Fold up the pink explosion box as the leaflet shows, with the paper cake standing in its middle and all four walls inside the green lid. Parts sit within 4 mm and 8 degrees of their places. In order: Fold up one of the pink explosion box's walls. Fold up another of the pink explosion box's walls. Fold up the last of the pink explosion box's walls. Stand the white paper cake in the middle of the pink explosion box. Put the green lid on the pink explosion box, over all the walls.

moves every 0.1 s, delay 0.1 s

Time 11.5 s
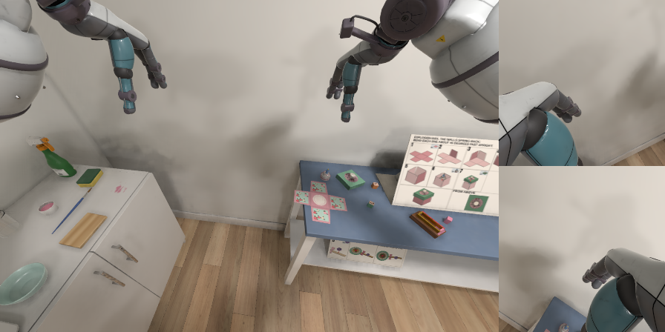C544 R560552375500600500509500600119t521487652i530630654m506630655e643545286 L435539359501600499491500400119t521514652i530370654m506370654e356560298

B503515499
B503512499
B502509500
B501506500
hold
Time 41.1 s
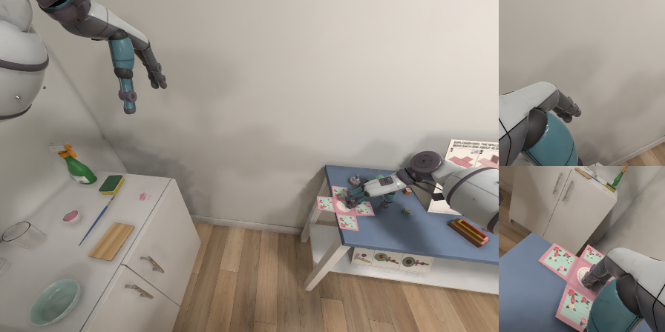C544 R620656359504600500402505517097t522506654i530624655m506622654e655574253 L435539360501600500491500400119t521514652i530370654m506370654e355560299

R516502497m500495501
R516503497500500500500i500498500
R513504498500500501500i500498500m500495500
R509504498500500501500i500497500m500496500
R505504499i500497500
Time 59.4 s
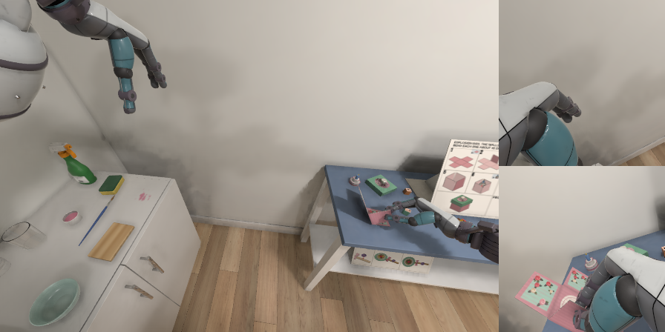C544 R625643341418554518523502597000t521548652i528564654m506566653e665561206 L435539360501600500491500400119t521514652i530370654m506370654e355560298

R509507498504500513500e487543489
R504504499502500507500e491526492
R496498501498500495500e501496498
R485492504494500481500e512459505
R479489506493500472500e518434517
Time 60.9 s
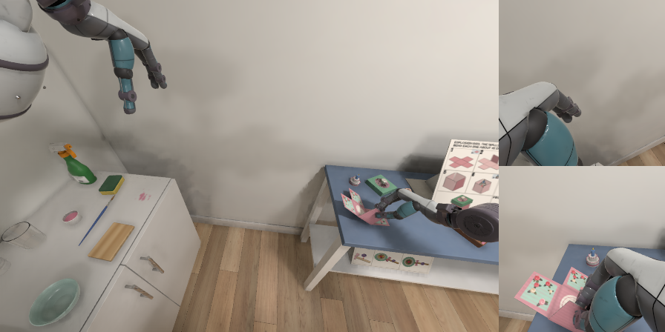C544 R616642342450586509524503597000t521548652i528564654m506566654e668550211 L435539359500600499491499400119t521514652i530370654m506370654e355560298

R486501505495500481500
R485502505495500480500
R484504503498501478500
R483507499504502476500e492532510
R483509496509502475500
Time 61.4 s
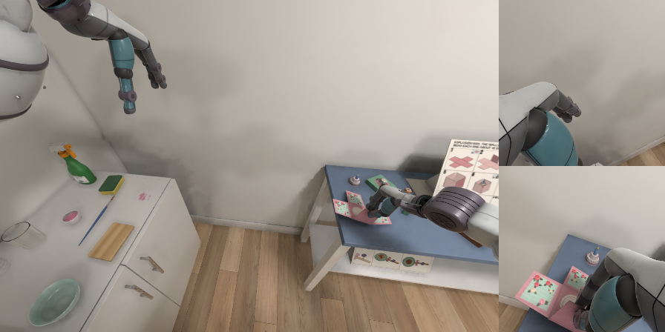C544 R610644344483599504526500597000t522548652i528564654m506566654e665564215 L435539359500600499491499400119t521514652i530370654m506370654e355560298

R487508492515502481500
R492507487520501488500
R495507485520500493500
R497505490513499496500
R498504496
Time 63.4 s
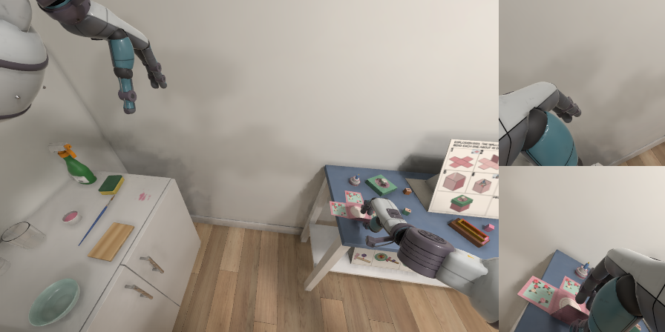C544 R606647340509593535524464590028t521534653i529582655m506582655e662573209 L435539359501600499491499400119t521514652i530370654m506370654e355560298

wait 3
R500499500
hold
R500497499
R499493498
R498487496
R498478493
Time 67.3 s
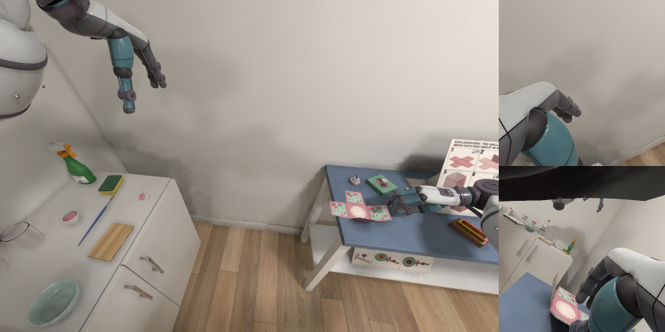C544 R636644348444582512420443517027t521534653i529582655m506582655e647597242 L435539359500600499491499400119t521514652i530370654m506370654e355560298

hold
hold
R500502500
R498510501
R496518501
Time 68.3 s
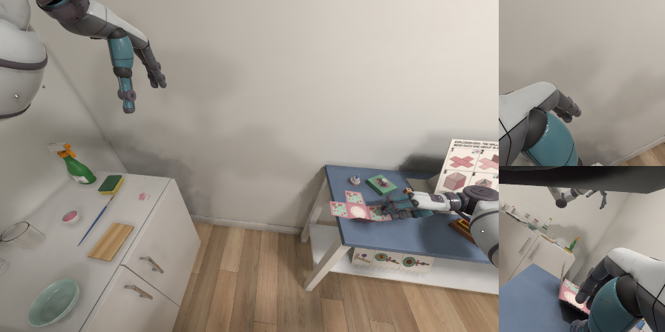C544 R634653348444582511420442516027t521534653i529582655m506582655e644601244 L435539359500600499491499400119t521514652i530370654m506370654e355560298

hold
hold
hold
hold
hold
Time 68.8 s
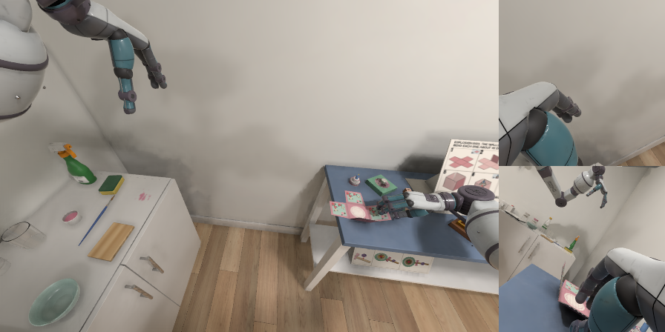C544 R632653349444582511420443516027t521534653i529582655m506582655e644601244 L435539359501600499491499400119t521514652i530370654m506370654e355560298

R500499499
R499498500
hold
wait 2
Rt500503500i500496500m500496500
Rt500505500i500494500m500495500
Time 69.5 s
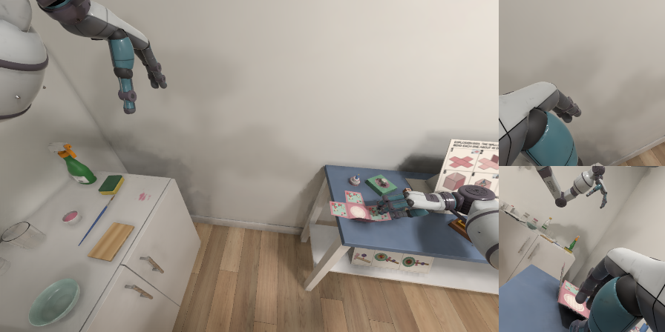C544 R632653349444582511420443516027t521534653i529582655m506582655e644601244 L435539359501600499491499400119t521514652i530370654m506370654e355560298

Rm500495500
Rt500504500i500494500m500495500
Rt500503500i500494500m500495500
Rt500503501i500494500m500495500
Rt500503501i500494500m500494500
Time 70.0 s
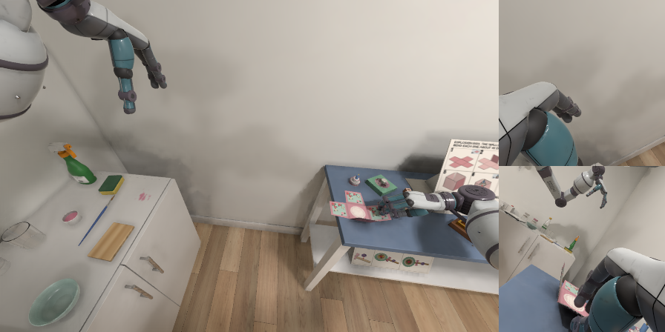C544 R632653349444582511420443516014t521540653i529573655m506575655e644601244 L435539359501600499491499400119t521514652i530370654m506370654e355560298

Rt500504500i500494500m500494500
Rt500506500i500494500m500494500
Rt500507499m500495499
R498497500t500506498i500495498m500499499
R494493501t501514495i500490495m500497497
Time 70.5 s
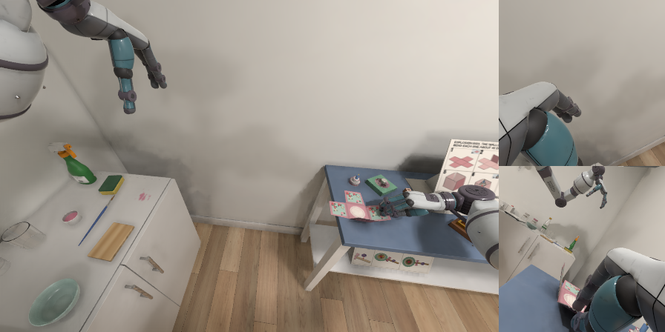C544 R632653349444582511420443516002t521544654i529567656m506567655e644601244 L435539359501600499491499400119t521514652i530370654m506370654e355560298

R489489502499500494500t502521492i500485493m500494496
R485487503497500485500t503521492i499484493m500493497
R482487503495500476500i499484493m501493497
R480490503494500471500
R479494504494500470500
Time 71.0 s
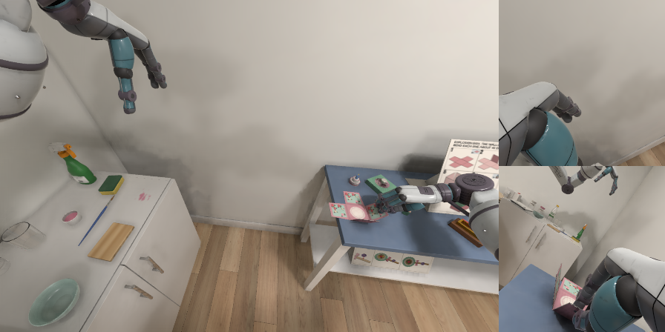C544 R626648350460592508410460518000t521548652i529565654m505566654e649595239 L435539359500600499491499400119t521514652i530370654m506370654e354560298

R479496505494500470500
R479499505495500472500
R480502504496500475500
R481504504497500480500e498495516
R482506505497500485500
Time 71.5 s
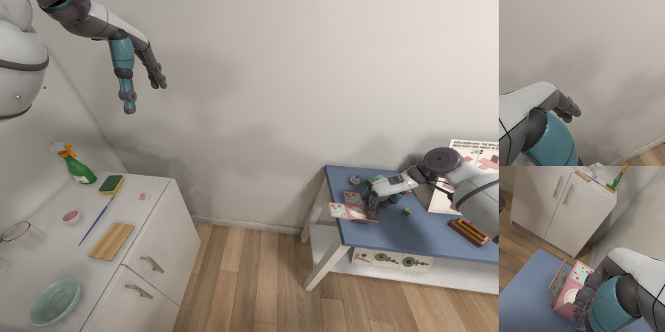C544 R618646352511599498403512519000t522548652i530564654m506566653e653586243 L435539359500600499491499400119t521514652i530370654m506370654e355560299

R485508504497500489500
R487509504498500493500
R490510503499500496500
R493509502
R497507500500500501500
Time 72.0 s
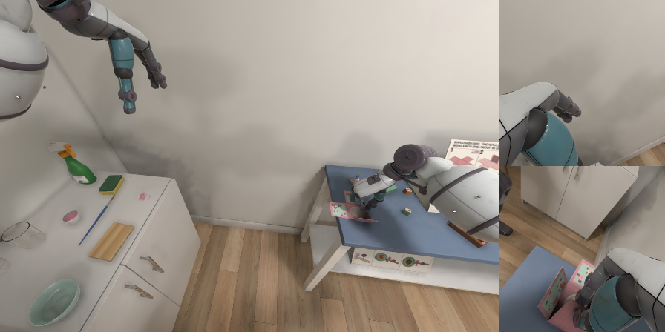C544 R611649353530595494407531519000t522549652i530565654m506566654e650587249 L435539359500600499491499400119t521514652i530370654m506370654e355560298

R500504500
R505500499500500504500
R511495498501500508500
R517493497502500511500
R520493496502500513500
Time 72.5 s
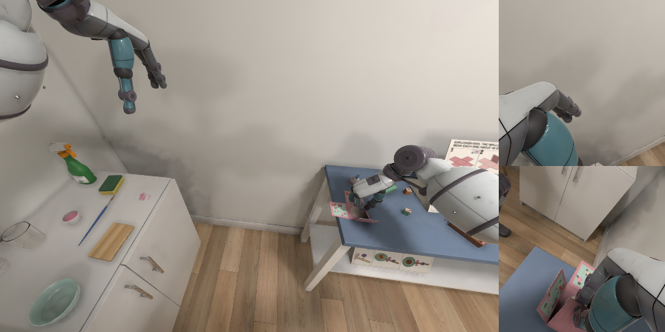C544 R611649353526596495405527519000t522549652i531565654m506566654e651587248 L435539359501600499491499400119t521514652i530370654m506370654e355560298

R520494495502500514500
R519495496503500514500
R513496496502507510500
R505496493501520505500
R497497490500531502500e517480463
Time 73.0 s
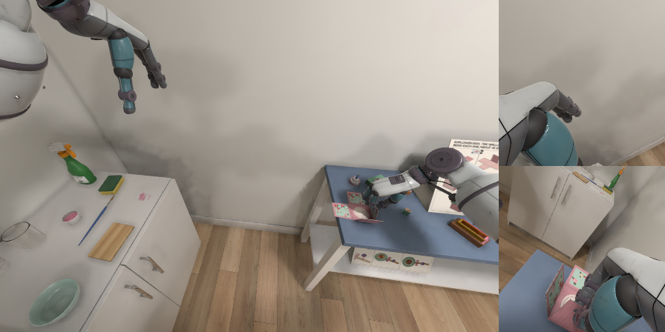C544 R619646351505600499403505523000t522549652i531565654m506566654e654585240 L435539359501600499491500400119t521514652i530370654m506370654e354560298

R494497488500538501500
R492499489501540501500
R491499491501538500500
R490500493501535500500
R489500495501533501500e502498480
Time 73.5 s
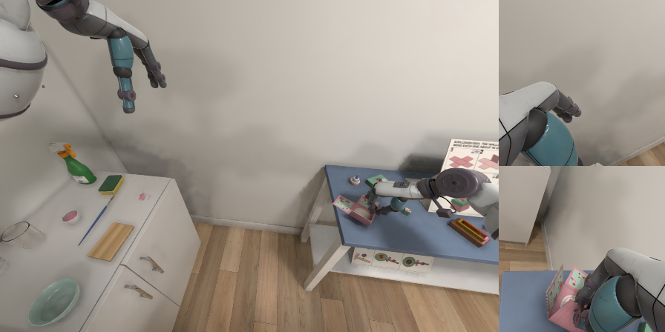C544 R616645346503600496436505577000t522549652i531565654m506566654e662573223 L435538359501600500491500400119t521514652i530370654m506370654e355560299

R488500496501534501500e492525482
R488501497501536500500e484545484
R489499499501538500500e481547491
R489499501501537500500t503518494i498483493m500492496e479545500
R491499502500534500500
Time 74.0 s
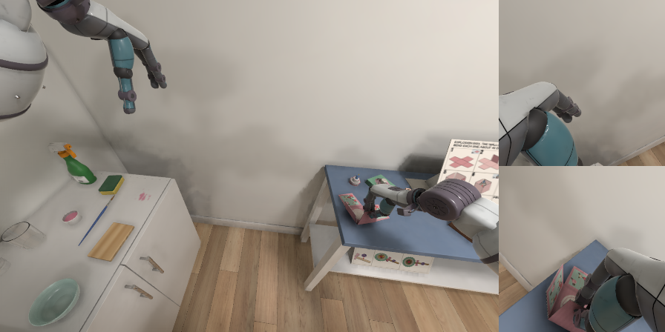C544 R610645344499600496493504600000t522549652i531565654m506566654e658585215 L435539359501600499491499400119t521514652i530370654m506370654e355560299

R500498500501522509500
R512495497504509520500
R522493493507501527500
R525494492509500530500e502492460
R527497494509501531500e482527462
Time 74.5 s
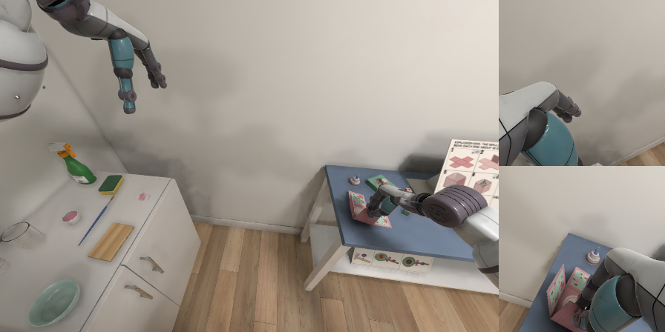C544 R611643344474597502525504597000t521548652i528564654m506565654e656590207 L435539359501600499491499400119t521514652i530370654m506370654e355560298

R528502494508501532500e467551469
R528504494509500533500e463552479
R527508493509500533500e462550490
R524510494509500532500e462548500
R519512494508500527500
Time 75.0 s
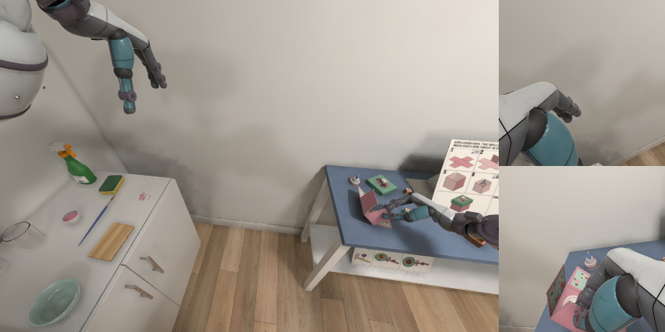C544 R622642341427566516523503597000t521548652i528564654m506565654e642609194 L435539359501600500491500400119t521514652i530370654m506370654e355560298

R512509497506500519500
R504504499502500508500
R496499501498500496500
R486491504494500480500
R478488506491500469500
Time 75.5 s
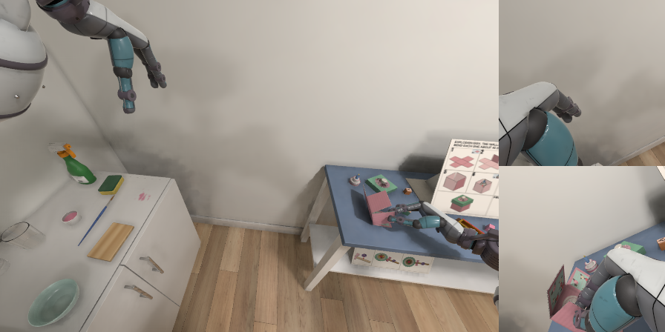C544 R626643340413545520523501597000t521548653i528564654m506565654e633620195 L435539359501600499491499400119t521514652i530370654m506370654e355560298

R473489507491500465500
R472494507491500466500
R472497507491500466500e527462523
R473501507491500466500e510489531
R475504506494501467500e492519531
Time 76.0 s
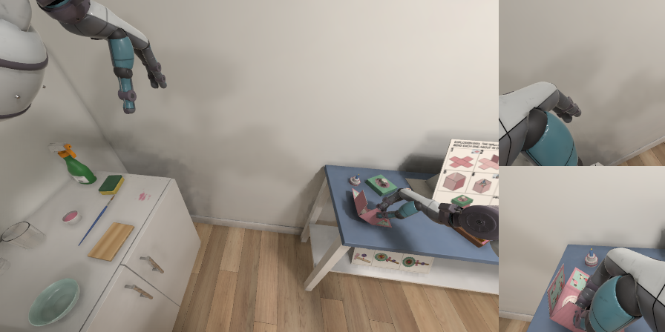C544 R615642343453588508524504597000t521548653i528564654m506565654e652594199 L435539359500600499491499400119t521514652i530370654m506370654e355560299

R478506502502502468500e482531518
R480509497509502470500
R486507491516502478500
R492507486521501488500
R496507486520500493500
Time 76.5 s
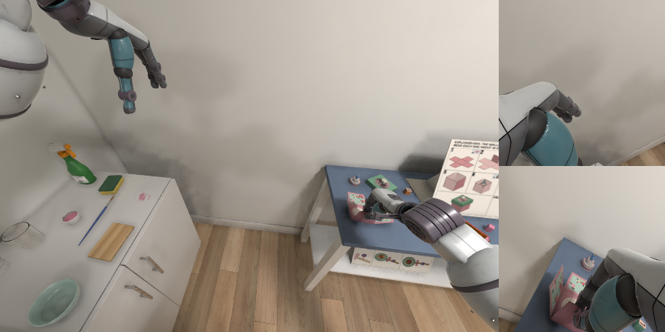C544 R607645343503599516526483595000t521548653i527564654m506565654e645606203 L435539359500600499491499400119t521514652i530370654m506370654e355560298

R499505491512500496500
Rt503519493m500494497
hold
hold
hold
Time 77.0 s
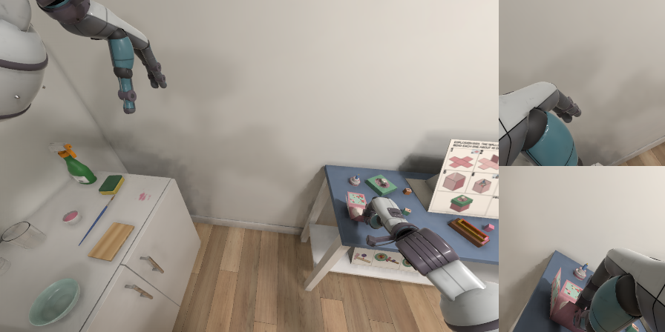C544 R606646340509593535524464590000t521548653i527564654m505565654e638613190 L435539359501600499491500400119t521514652i530370654m506370654e355560298

hold
R501501499
R501502499e502498499
Re502498499
hold
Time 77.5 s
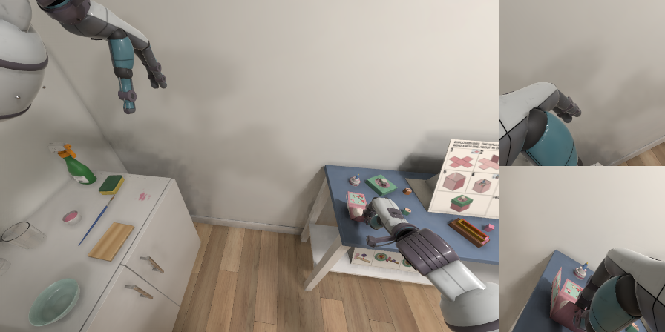C544 R606647340509593535524464590000t521548653i527564654m505565654e638613190 L435539359501600499491500400119t521514652i530370654m506370654e355560298

hold
Rt502512496i501490496m501497498
R500501500t500502500i500498500m500499500
Rt500499500i500501500m500501500
hold
Rt500500499i500501499m500501499
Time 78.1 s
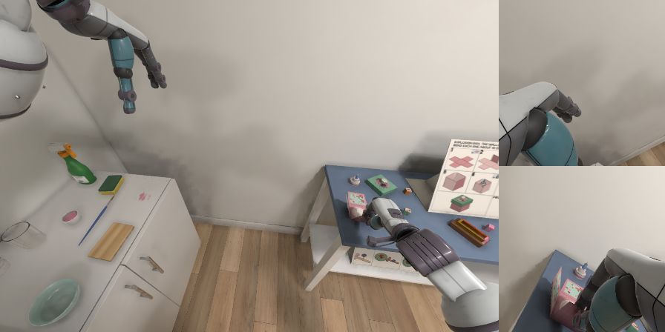C544 R606647340509593535524464590000t520546653i528565655m505566654e638612190 L435539359501600499491499400119t521514652i530370654m506370654e355560298

Rt500499500m500501500
Rt500496500i499504500m500505500
Rt501491500i500512500m500509501
Rt501488500i501514500m500512501
Rt501490500i502512500m500511500
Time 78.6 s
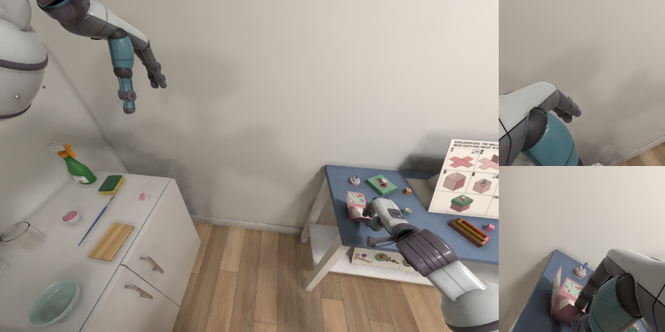C544 R606647340509593534524464590013t521540653i527573654m505573654e638612190 L435539359501600499491499400119t521514652i530370654m506370654e355560298

Rt500495500m500507500
Rt500499500i501503500
hold
R500499500i501500500m501500500
hold
R500498499
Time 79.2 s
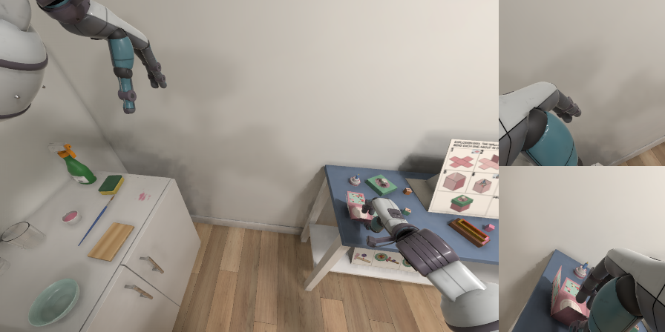C544 R606647340509593534524464590028t521533653i529582654m505582654e638612190 L435539359501600499491499400119t521514652i530370654m506370654e355560298

R500496498
R499491497
R498484495
R498476493
R502475493497496500500e517478500
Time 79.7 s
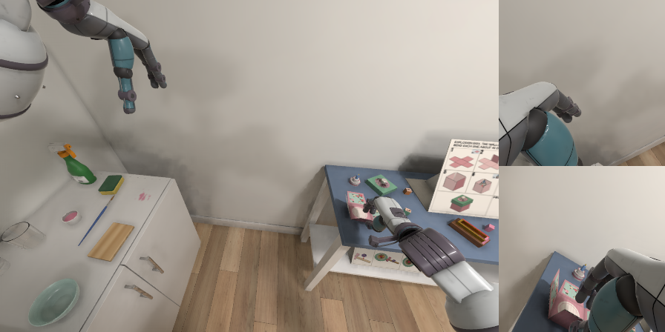C544 R605643339509593535524464590028t521533653i530582654m506582654e639611189 L435539359501600499491499400119t521514652i530370654m506370654e355560298

R510484498491485498500e530460507
R518494502485475496500e538446515
R522498505483471496500e537443522
R523497506482470496500e530451528
R521497506483471496500e521463532
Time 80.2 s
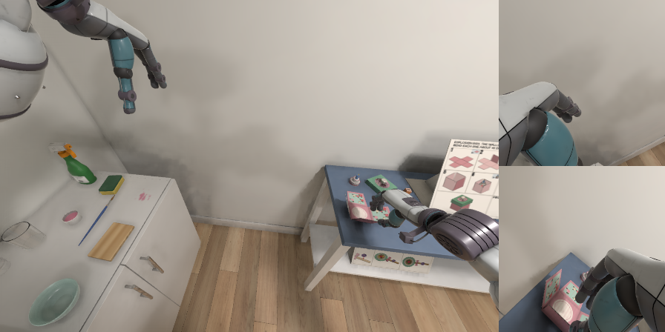C544 R611636337506598520495481598028t521533653i530582654m506582654e653591194 L435539359501600499491500400119t521514652i530370654m506370654e354560298

R518496505484474497500e516469533
R517497504486477498500e509482532
R517498504487478498500e504493531
R519501505488474500500e499504533
R522502507491470504500e495512533
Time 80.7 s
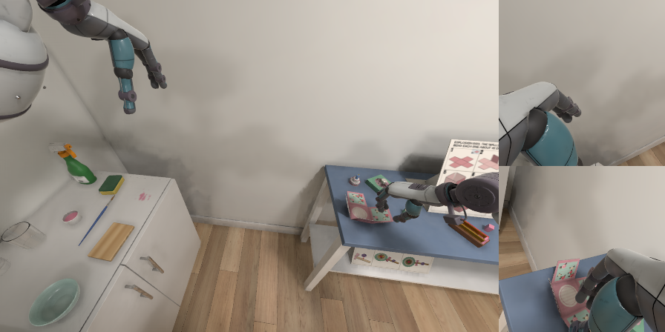C544 R621635338509600496451508587028t521533653i530582654m506582654e661578210 L435539359500600499491499400119t521514652i530370654m506370654e355560298

R522507509501470513500e489525521
R522511510510474523500
R523515510515476528500
R523517511516476530500
R520517512515478528500
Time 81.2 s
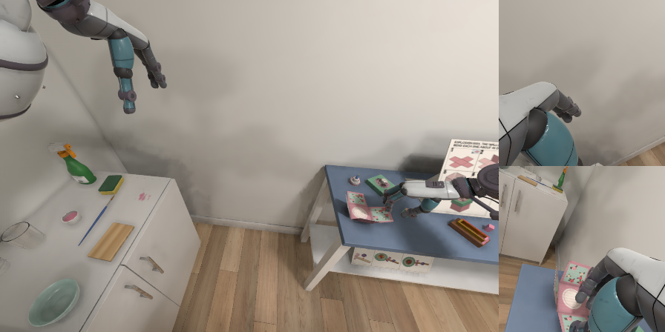C544 R631638343483598503416484551028t521534653i530582654m506582654e654592221 L435539359501600500491500400119t521514652i530370654m506370654e355560298

R516516513513480524500
R512513511511484519500
R505508506506491511500
R501503501
R500500499499499499500
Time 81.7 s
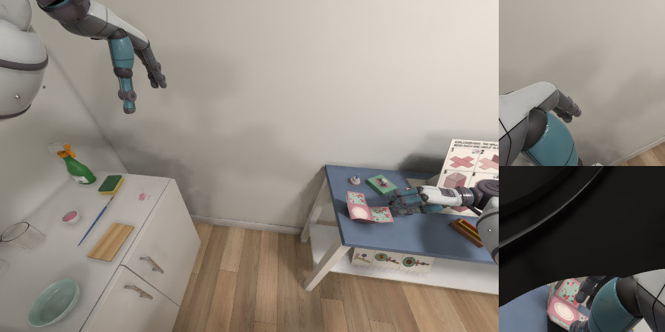C544 R637644347443581513420442517028t521534653i530582654m506582654e641605243 L435539359500600499491499400119t521514652i530370654m506370654e355560298

hold
hold
hold
hold
R500500501
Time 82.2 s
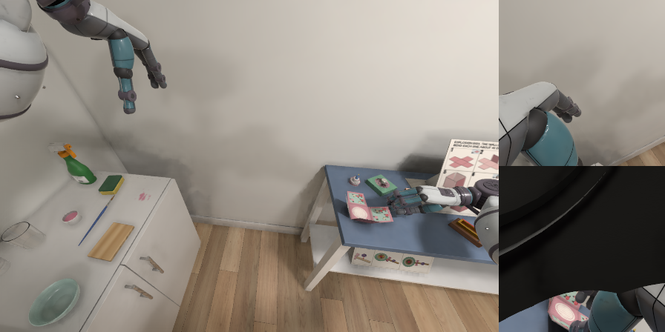C544 R637644348444582511420442516028t521534653i530582654m506582654e641605244 L435539359501600499491499400119t521514652i530370654m506370654e355560298

hold
hold
hold
R500511497500502500500
R500521494500503500500
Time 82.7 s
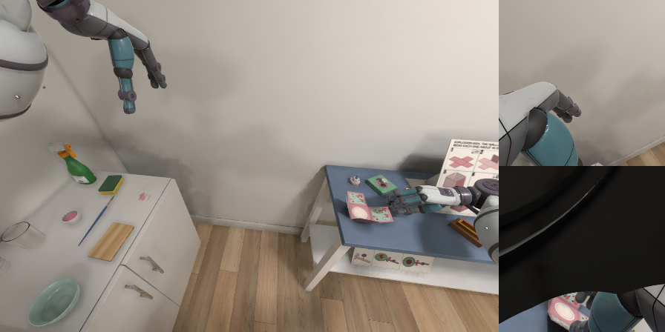C544 R637644348444582512420443517028t521534653i530582654m506582654e641604244 L435539359501600499491499400119t521514652i530370654m506370654e355560298

R500525495
R499519499
R492512502
R487505503
R490500503
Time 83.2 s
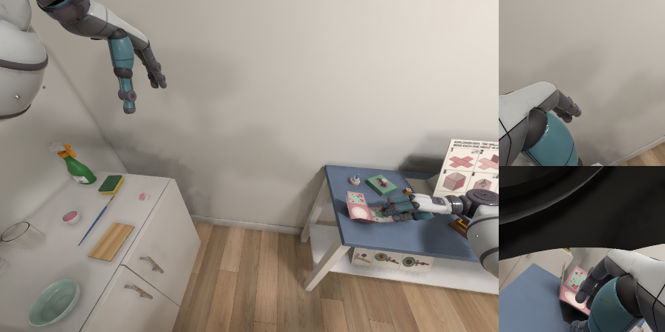C544 R634654347444582513420442519028t521534653i530582654m506582654e639608243 L435539359500600499491499400119t521514652i530370654m506370654e354560298

R496499501
hold
hold
hold
hold
hold
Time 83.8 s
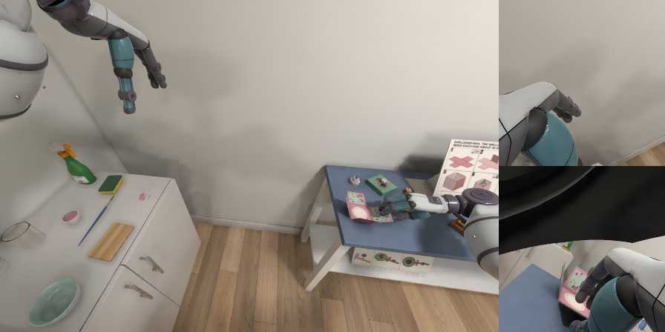C544 R633653347444582513420443518028t521534653i530582654m506582654e639609242 L435539359501600499491499400119t521514652i530370654m506370654e355560298

R500499500
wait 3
Rt500502500i500498500m500497500
Rt500503500i500496500m500496500
Rm500496500
Rt500503500i500496500m500496500
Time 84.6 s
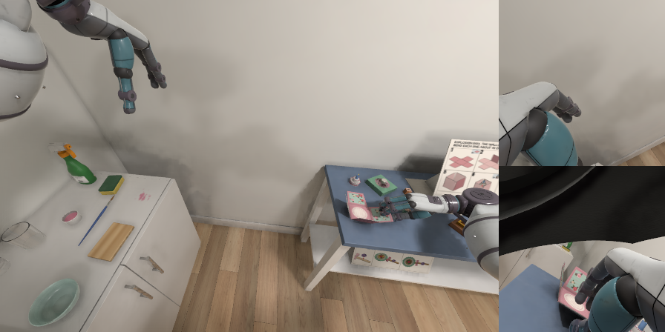C544 R633653348444582513420443518023t521536653i530579654m506579654e639609242 L435539359501600499491499400119t521514652i530370654m506370654e355560298

Ri500496500m500496500
Rt500503500i500496500m500496500
Ri500496500m500496500
Rt500503500i500496500m500496500
Rt500503500i500496500m500496500
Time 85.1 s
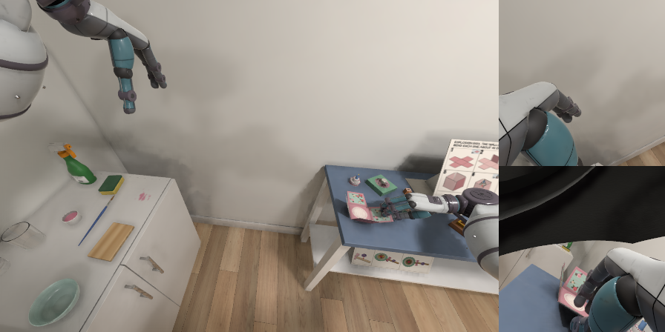C544 R633653348444582513420443518013t522540653i530573654m506573654e639609242 L435539359501600499491499400119t521514652i530370654m506370654e355560298

Ri500496500m500496500
Rt500503500i500496500m500496500
Rt500503500i500495500m500495500
Rt500503500i500495500m500496500
Rt500499500i500499500m499500500
